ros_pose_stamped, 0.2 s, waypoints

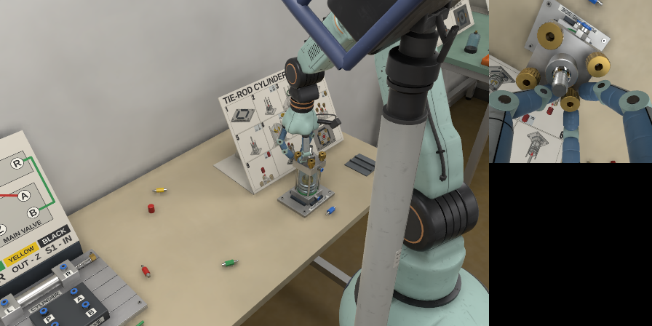R 430 -78 157, 0 0 -100, -16 99 0, 22, tips 0 -19 146, 17 9 145, -16 10 146. Base. Camera -307 653 916, 64 -47 -61, -60 -80 0
pose: {position: {x: 0.4303, y: -0.0781, z: 0.1574}, orientation: {x: -0.079, y: 0.997, z: -0.001, w: 0.001}}
gripper: {position: 0.0220}
thumb: {thumb_x: 0.0000, thumb_y: -0.0194, thumb_z: 0.1459}
index: {index_x: 0.0167, index_y: 0.0088, index_z: 0.1454}
middle: {middle_x: -0.0158, middle_y: 0.0100, middle_z: 0.1456}
base: {forward: 0.0000, left: 0.0000, turn_left: 0.000}

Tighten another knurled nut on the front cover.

pose: {position: {x: 0.4302, y: -0.0782, z: 0.1574}, orientation: {x: -0.079, y: 0.997, z: -0.001, w: 0.001}}
gripper: {position: 0.0270}
thumb: {thumb_x: 0.0000, thumb_y: -0.0223, thumb_z: 0.1472}
index: {index_x: 0.0186, index_y: 0.0108, index_z: 0.1468}
middle: {middle_x: -0.0179, middle_y: 0.0104, middle_z: 0.1462}
base: {forward: -0.0001, left: 0.0000, turn_left: 0.000}
